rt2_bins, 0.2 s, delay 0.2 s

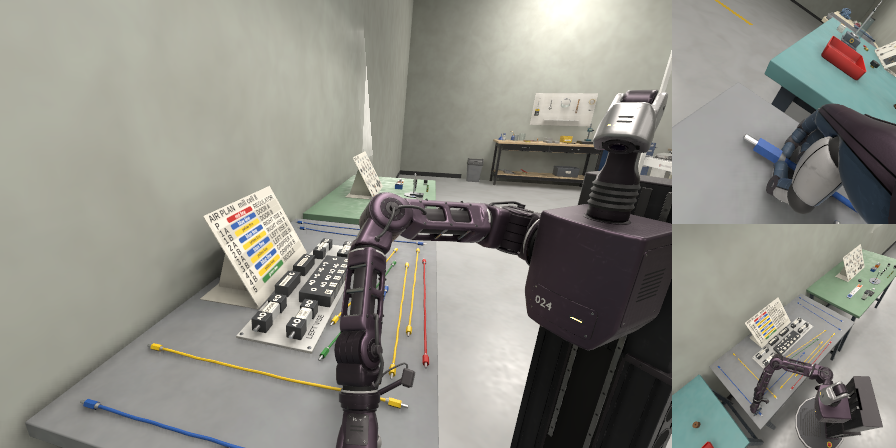R 527 23 -3, -16 13 -98, 62 78 0, 0, tips 15 29 89, 16 47 90, 5 37 56, -8 34 51, -18 33 46. Base. Camera 740 322 541, -40 -86 -31, -91 42 2

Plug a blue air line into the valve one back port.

0 128 125 136 129 127 129 255 128 130 127 128 127 127 128 128 128 128 128 127 128 129 127 128 128 128
